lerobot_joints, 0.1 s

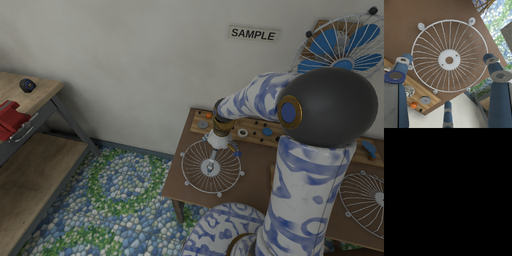R joints -17 20 8 122 -4 39 -81, 403 152 914, -1 0 -100, -31 95 0, 142, tips 0 -82 147, 71 41 147, -71 41 147. Torso joints 530. Base. Camera 14 168 1548, 61 14 -78, 23 -97 0
{"j1.pos": -17.4, "j2.pos": 19.7, "j3.pos": 7.5, "j4.pos": 121.9, "j5.pos": -4.1, "j6.pos": 39.1, "j7.pos": -80.5, "grip.pos": 100, "thumb_x.pos": 0.0, "thumb_y.pos": -81.9, "thumb_z.pos": 146.7, "index_x.pos": 70.9, "index_y.pos": 40.8, "index_z.pos": 146.7, "middle_x.pos": -70.8, "middle_y.pos": 40.8, "middle_z.pos": 146.7, "t1.pos": 530.0, "forward.pos": 0.0, "left.pos": 0.0, "turn_left.pos": 0.0}

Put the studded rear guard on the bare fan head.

{"j1.pos": -19.1, "j2.pos": 27.3, "j3.pos": 7.4, "j4.pos": 122.3, "j5.pos": -6.9, "j6.pos": 30.6, "j7.pos": -80.1, "grip.pos": 100, "thumb_x.pos": 0.0, "thumb_y.pos": -81.8, "thumb_z.pos": 146.7, "index_x.pos": 70.7, "index_y.pos": 40.7, "index_z.pos": 146.8, "middle_x.pos": -70.7, "middle_y.pos": 40.7, "middle_z.pos": 146.8, "t1.pos": 530.0, "forward.pos": 0.1, "left.pos": 0.0, "turn_left.pos": 0.0}
